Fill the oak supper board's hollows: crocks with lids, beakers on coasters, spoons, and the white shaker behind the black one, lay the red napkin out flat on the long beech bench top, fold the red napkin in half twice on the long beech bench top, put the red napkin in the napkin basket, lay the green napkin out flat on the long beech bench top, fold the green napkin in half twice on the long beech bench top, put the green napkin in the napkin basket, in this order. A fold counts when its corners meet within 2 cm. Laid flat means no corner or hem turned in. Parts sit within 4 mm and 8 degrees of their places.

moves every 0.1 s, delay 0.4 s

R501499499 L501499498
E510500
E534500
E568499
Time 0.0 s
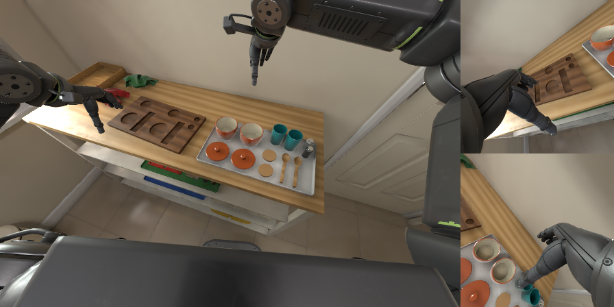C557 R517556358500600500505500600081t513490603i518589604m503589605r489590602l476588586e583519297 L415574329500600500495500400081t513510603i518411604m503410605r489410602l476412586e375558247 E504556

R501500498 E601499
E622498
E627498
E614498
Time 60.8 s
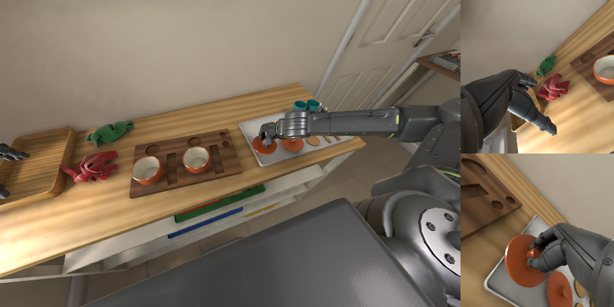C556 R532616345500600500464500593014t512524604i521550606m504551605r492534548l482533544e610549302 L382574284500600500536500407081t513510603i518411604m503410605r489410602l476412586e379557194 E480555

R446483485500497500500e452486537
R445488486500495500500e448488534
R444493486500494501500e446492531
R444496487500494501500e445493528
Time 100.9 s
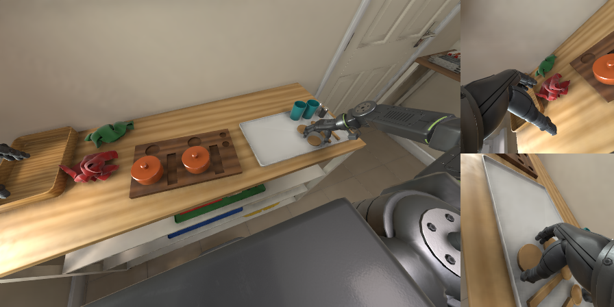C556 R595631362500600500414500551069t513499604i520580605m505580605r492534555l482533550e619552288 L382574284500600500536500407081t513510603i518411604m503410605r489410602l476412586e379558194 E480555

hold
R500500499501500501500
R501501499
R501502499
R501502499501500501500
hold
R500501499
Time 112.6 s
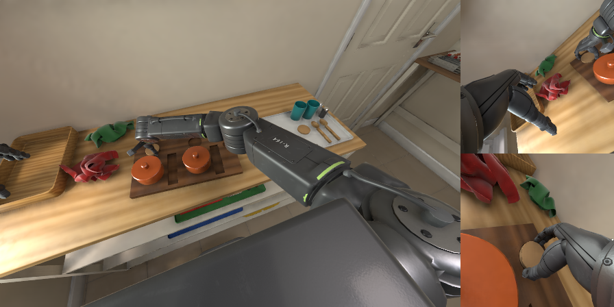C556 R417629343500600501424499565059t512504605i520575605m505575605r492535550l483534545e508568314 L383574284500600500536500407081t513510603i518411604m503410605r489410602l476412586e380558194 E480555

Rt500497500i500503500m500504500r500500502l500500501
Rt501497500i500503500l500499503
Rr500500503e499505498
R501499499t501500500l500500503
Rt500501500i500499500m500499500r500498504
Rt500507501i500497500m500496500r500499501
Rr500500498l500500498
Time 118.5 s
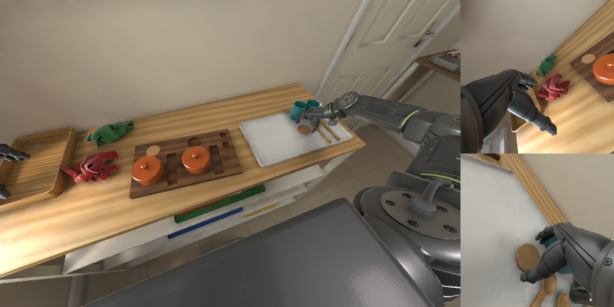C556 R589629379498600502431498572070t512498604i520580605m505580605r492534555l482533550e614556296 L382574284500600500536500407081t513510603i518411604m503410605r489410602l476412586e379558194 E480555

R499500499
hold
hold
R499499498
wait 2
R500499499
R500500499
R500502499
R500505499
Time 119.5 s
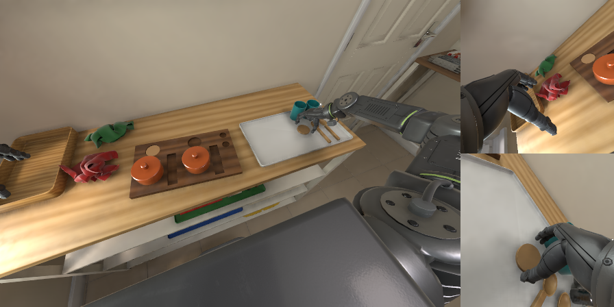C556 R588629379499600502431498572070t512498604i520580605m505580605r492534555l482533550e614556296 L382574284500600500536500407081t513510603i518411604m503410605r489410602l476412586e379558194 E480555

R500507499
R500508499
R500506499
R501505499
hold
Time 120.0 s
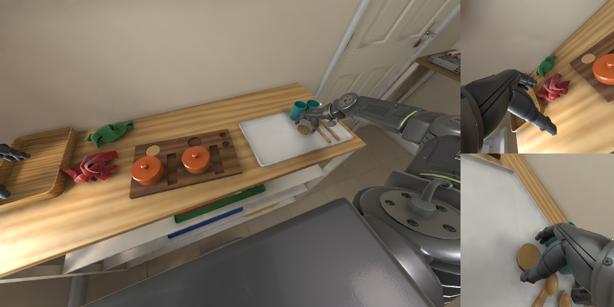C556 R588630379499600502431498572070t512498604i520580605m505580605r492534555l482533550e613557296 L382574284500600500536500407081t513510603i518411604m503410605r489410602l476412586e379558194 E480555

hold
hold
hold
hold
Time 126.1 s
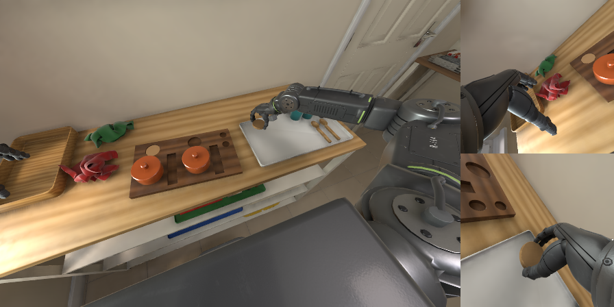C556 R527618372499600500431499573054t512505605i520571605m505572605r492535549l482534545e600558311 L382574284500600500536500407081t513510603i518411604m503410605r489410602l476412586e379558194 E480555

R436501490e453507524
R436502489
R437503489
R437505486
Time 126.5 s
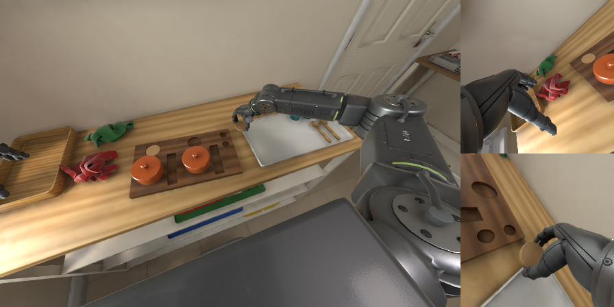C556 R507618369499600500431499573054t512505605i520571605m505572605r492535549l482534545e588561319 L382573284500600500536500407081t513510603i518411604m503410605r489410602l476412586e379558194 E480555

R439506483
R441508479
R444509477e450510507
R452511478
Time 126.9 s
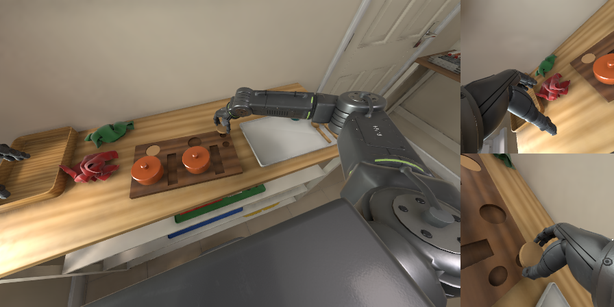C556 R487619366499600500431499573053t512505605i520571605m505572605r492535549l482534545e573564325 L383574284500600500536500407081t513510603i518411604m503410605r489410602l476412586e379558194 E480555

R462513481
R476514487
R488515492
R496511497
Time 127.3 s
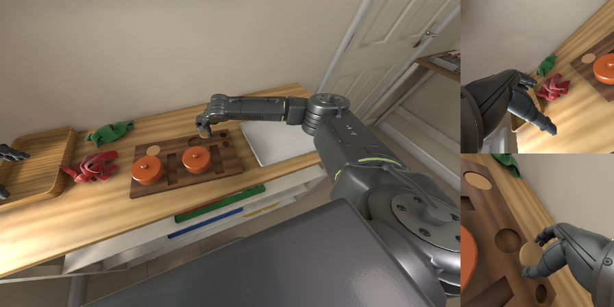C556 R469622359499600500431499573053t512505605i520571605m505572605r492535549l482534545e557567327 L383574284500600500536500407081t513510603i518411604m503410605r489410602l476412586e379558193 E480555

hold
hold
hold
hold
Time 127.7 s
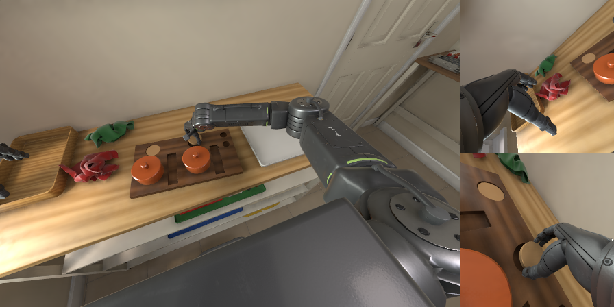C556 R461626355499600500431499573053t512505605i520571605m505572605r492535549l482534545e552570326 L383574284500600500536500407081t513510603i518411604m503410605r489410602l476412586e379558194 E480555

hold
hold
R502499499
R503499499
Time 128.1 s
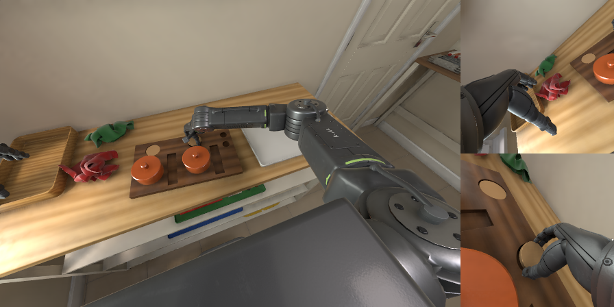C556 R460627355499600500431499573053t512505605i520571605m505572605r492535549l482534545e551570326 L383574284500600500536500407081t513510603i518411604m503410605r489410602l476412586e379558194 E480555

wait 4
R501500499
R501501498
R500502498
R500502498
hold
R501501499
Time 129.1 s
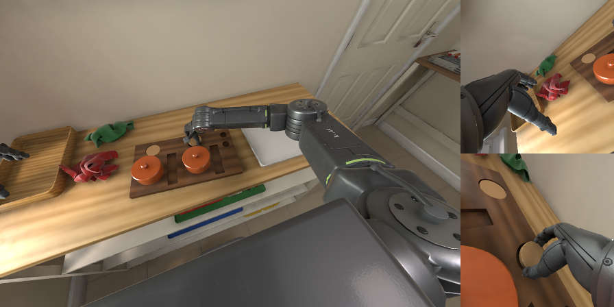C556 R461627355499600501431499573053t512505605i520571605m505572605r492535549l482534545e552571326 L383574284500600500536500407081t513510603i518411604m503410605r489410602l476412586e379558194 E480555

hold
hold
hold
hold
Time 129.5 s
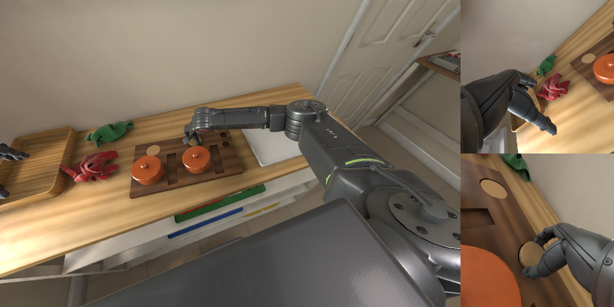C556 R461628355499600501431499573053t512505605i520571605m505572605r492535549l482534545e552571326 L383574284500600500536500407081t513510603i518411604m503410605r489410602l476412586e379558194 E480555

R501500500
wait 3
Rt501506500i500497500
Rt500502500i500499500m500499500
Rt500499500i500501500m500501500
Rt500499500i500501500m500502500
Rt500498500i500502500m500502500
Rt500497500i500503500m500503500
Rt500497500
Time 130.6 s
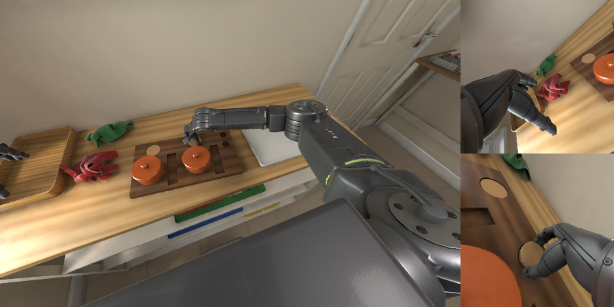C556 R461629355499600500431499573055t512504605i520571605m505572605r492535549l482534545e551571326 L383574284500600500536500407081t513510603i518411604m503410605r489410602l476412586e379558194 E480555

Rt500497500
Rt500496500i500503500m500503500
Rt500495500i500505500m500503500r500499502l500499502
Ri500504500m500503500r500499504l500499503
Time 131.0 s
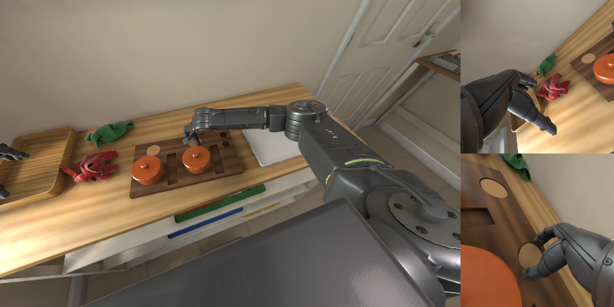C556 R461629355499600500431499573062t512501605i520575605m505576605r492535549l482534545e551571326 L383574284500600500536500407081t513510603i518411604m503410605r489410602l476412586e379558194 E480555

Rt500499500m500502500l500500503
Rt500501500r500499504l501500504
Ri500499500m500499500
Rt500505501i500497500m500497500r499500500l501500500
Rr500500497l500500498
Rt500505500
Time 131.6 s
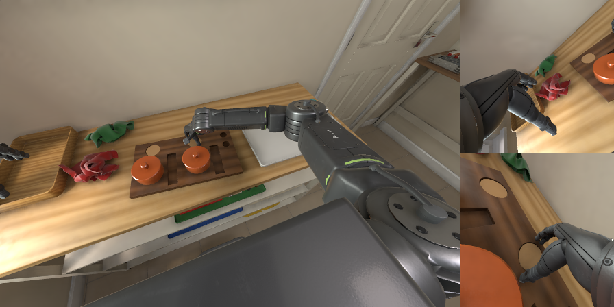C556 R461629355499600501431499573069t512497605i520579605m505579605r492534553l482533548e551571326 L383574284500600500536500407081t513510603i518411604m503410605r489410602l476412586e379558194 E480555

R501499499r500500498
R502494499t500502500r499500500
R502488500t500498500i500503500m500503500r500500502l500500501
R504478502t500495499i500504500m500504500r500501503
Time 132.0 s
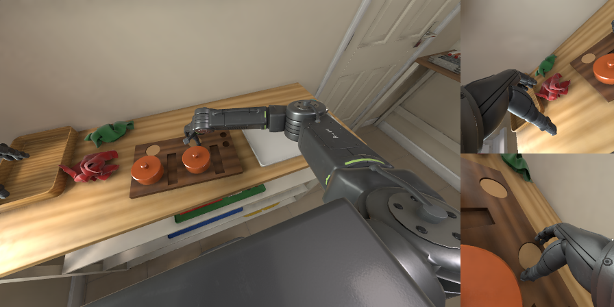C556 R461629355499600500431499573064t512500605i520576605m505576605r492534553l482533548e551571326 L383574284500600500536500407081t513510603i518411604m503410605r489410602l476412586e379558194 E480555

R507471504500501500500i500504500m500504500r500500502l500500501
R520469509500503500500m500503500r500500502l500500501
R534471515500505500500t500498500i500502500e527481502
R548475521500507499500
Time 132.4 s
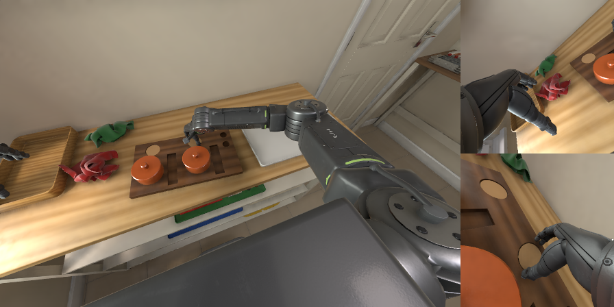C556 R461627355499600501431499573064t512501605i520578605m505578605r492534553l482533548e552570326 L383574284500600500536500407081t513510603i518411604m503410605r489410602l476412586e379558193 E480555

R555478524500508499500m500501500
R559480525499509499500
R560481526499509499500t500499500i500501500m500501500
R560482526499509499500m500501500
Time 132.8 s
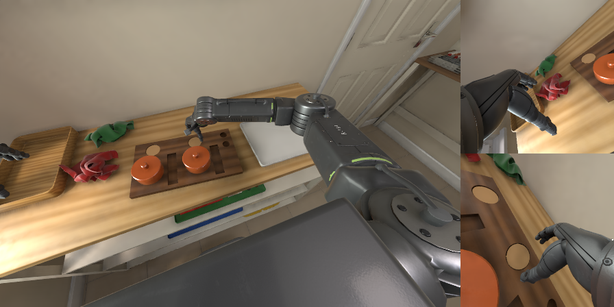C556 R467618358499600501434499575072t512497604i520582605m505581605r492534556l482533549e560565327 L383574284500600500536500407081t513510603i518411604m503410605r489410602l476412586e380558194 E480555

R560484524500509499500e538487489
R561486523500509499500e538487487
R563488522500509500500e537488485
R564490521500509500500
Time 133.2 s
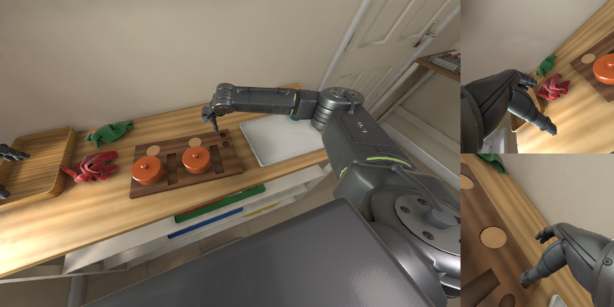C556 R484612367499600500441499581074t512496604i520583605m505582605r492534556l482533550e573561325 L383574284500600500536500407081t513510603i518411604m503410605r489410602l476412586e379559194 E480555

R565492519500509500500
R565494519500509500500
R566494519500509500500
R565495519500509499500
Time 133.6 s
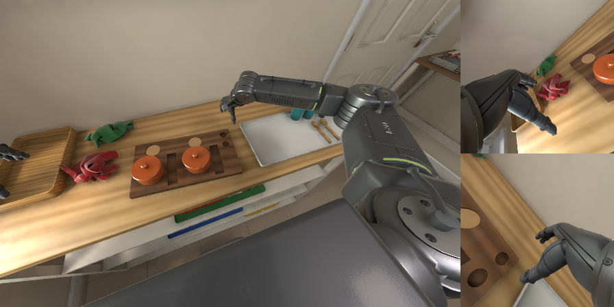C556 R503608375500600500449500586075t512496604i520583605m505583605r492534556l482533550e585557321 L383574284500600500536500407081t513510603i518411604m503410605r489410602l476412586e379559194 E480555

R565496518500509499500m500501500
R565496518500509499500
R566497517500509500500
R565497517500509500500
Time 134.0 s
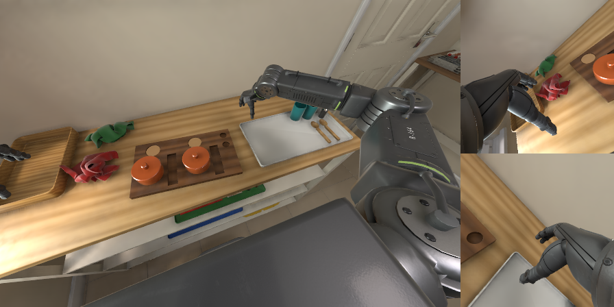C556 R523606381500600500457500591075t512496604i520583605m505583605r492534556l482533550e595556315 L383574284500600500536500407081t513510603i518411604m503410605r489410602l476412586e379559194 E480555

R564497518500509500500
R564496518501509500500
R563497518501508500500e509495492
R562498518501508499500
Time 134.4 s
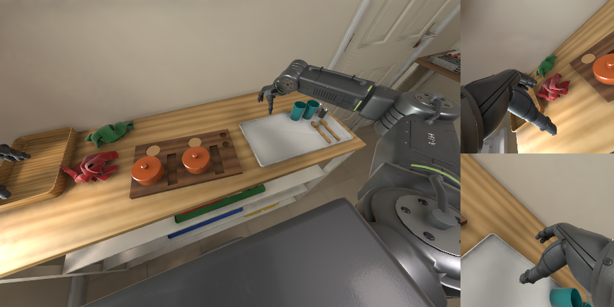C556 R543605388500600500466500594075t512496604i520583605m505583605r492534556l482533550e602555309 L382574284500600500536500407081t513510603i518411604m503410605r489410602l476412586e379559194 E480555

R560499518500507499500
R553501517
R545504515
R534506511
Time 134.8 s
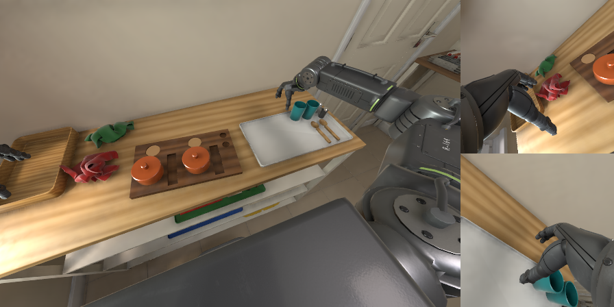C556 R562605394500600500475500597075t512496604i520583605m505583605r492534556l482533550e606554306 L382574284500600500536500407081t513510603i518411604m503410605r489410602l476412586e379559194 E480555

R525506508501501500500
R515504504
hold
hold
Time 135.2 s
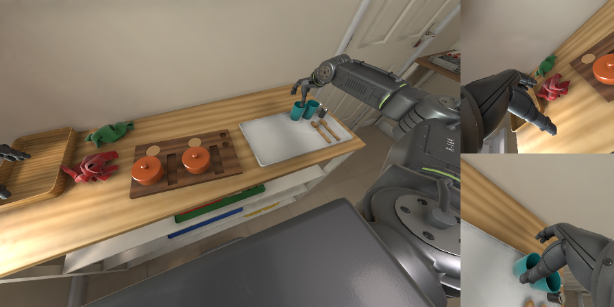C556 R579605400500600499480501598075t512496604i520583605m505583605r492534556l482533550e605554306 L382574284500600500536500407081t513510603i518411604m503410605r489410602l476412586e379559194 E480555

hold
hold
hold
hold
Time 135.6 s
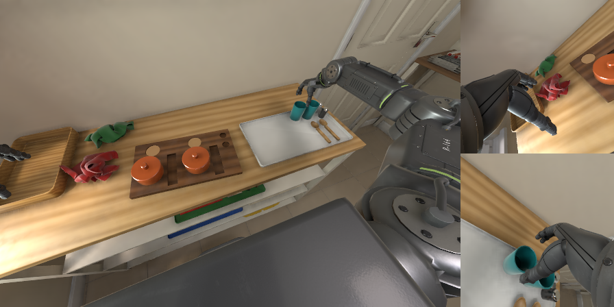C556 R583607402500600500481500598075t512496604i520583605m505583605r492534556l482533550e605555307 L382574284500600500536500407081t513510603i518411604m503410605r489410602l476412586e379559193 E480555

hold
R499499499
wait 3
R499502498
R499506499
R499512499
R499517500m500499500
R499520499
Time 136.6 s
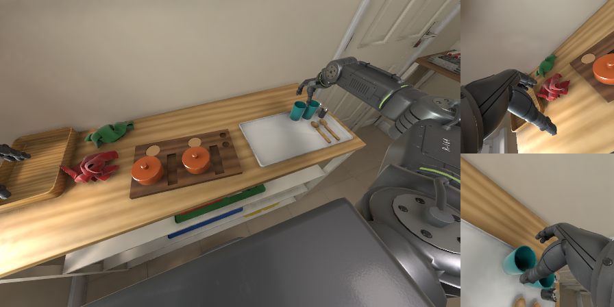C556 R583607402500600500481500598075t512496604i520583605m505583605r492534556l482533550e605555307 L382574284500600500536500407081t513510603i518411604m503410605r489410602l476412586e379559194 E480555

R500522499
R500519499
R500515499
hold
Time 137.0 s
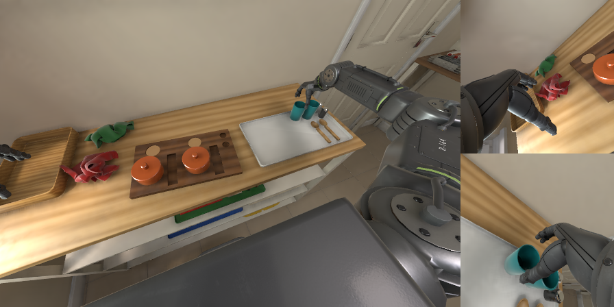C556 R583612402500600500481500598075t512496604i520583605m505583605r492534556l482533550e604556307 L382574284500600500536500407081t513510603i518411604m503410605r489410602l476412586e379559194 E480555

R500504499
hold
hold
hold
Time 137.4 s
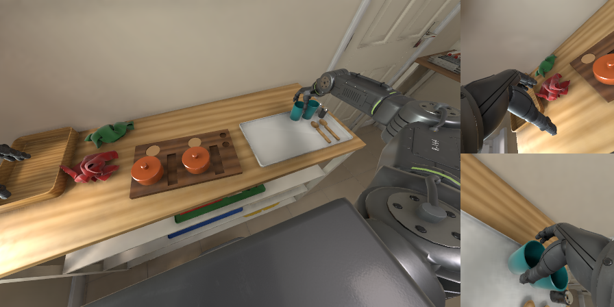C556 R583617402500600500481500598075t512496604i520583605m505583605r492534556l482533550e603558308 L382574284500600500536500407081t513510603i518411604m503410605r489410602l476412586e379559193 E480555

Rt501503500i500497500m500497500
Rt501509500i500492500m500492500
Rt500512500i500489500m500488500
Rt500512500i500489500m500488500
Rt500504500i500499500m500498500r500500499
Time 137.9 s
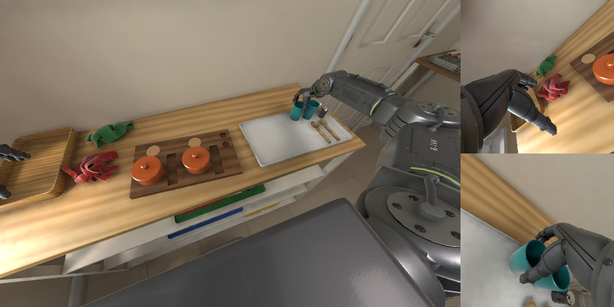C556 R583617402500600500481500598073t512496604i520582605m505582605r492534556l482533550e603559308 L382574284500600500536500407081t513510603i518411604m503410605r489410602l476412586e379559194 E480555

Rt500508500i499498500m500497499r500500498l500500499
Rt500514499i499496500m500494499r500500497l501500498
Rt500515499i499494500m500492499
Rt501515499i500492500m500490499r500500498l501500498
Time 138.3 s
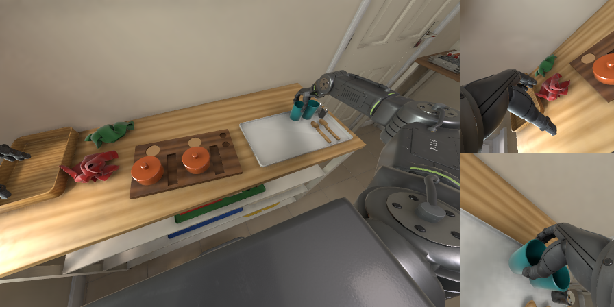C556 R583617402500600500481500598054t513506605i520572606m505573606r492534555l482533550e603559308 L382574284500600500536500407081t513510603i518411604m503410605r489410602l476412586e379559193 E480555

Rr500500498l500500498
Rt501515498r500500498
Rt500516498r500500498l500500498
hold
Rr500500498l500501498
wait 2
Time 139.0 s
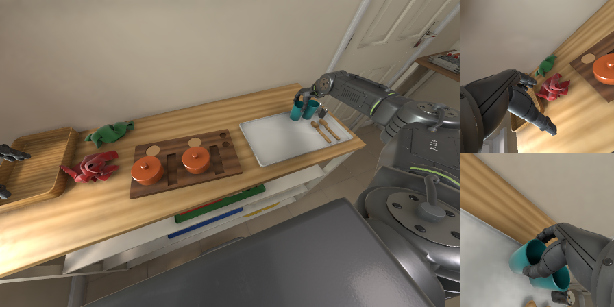C556 R583617402500600500481500598051t513508604i520571606m505572605r492534551l482533545e603558308 L382574284500600500536500407081t513510603i518411604m503410605r489410602l476412586e379559193 E480555

R500497499r500501499l500501499
R500495498
R500492498
R499489498r499501499
R496487497
R494487497
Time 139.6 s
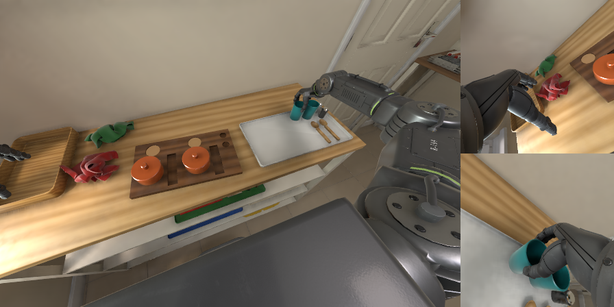C556 R583617402500600500481500598051t513508604i520571606m505572605r492534548l482535543e603558308 L382574284500600500536500407081t513510603i518411604m503410605r489410602l476412586e379559193 E480555

R494487497
R494488498
R495490498
R496492498
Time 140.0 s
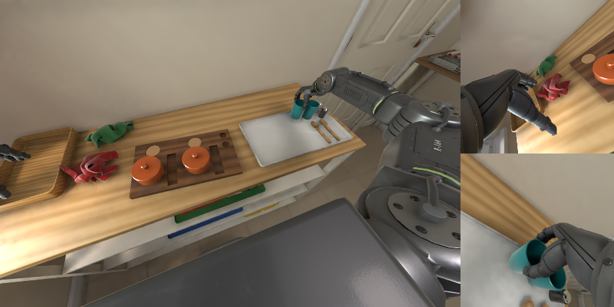C556 R582614402500600500481500598051t513508604i520571606m505572605r491535548l482535543e604557307 L382574284500600500536500407081t513510603i518411604m503410605r489410602l476412586e379559193 E480555

hold
hold
hold
hold
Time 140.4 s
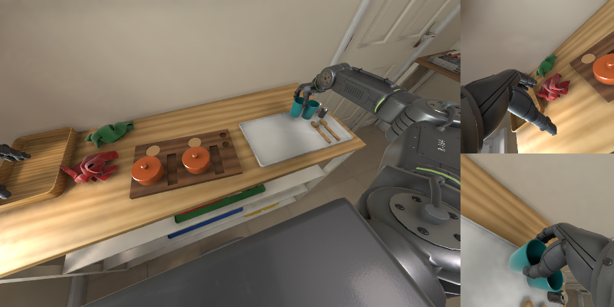C556 R580611401500600500481500598051t513508604i520571606m505572605r491535548l482535543e604556307 L382574284500600500536500407081t513510603i518411604m503410605r489410602l476412586e379559193 E480555

R496498497
R490497495
R480495492e501495500
R471494490
R461492488
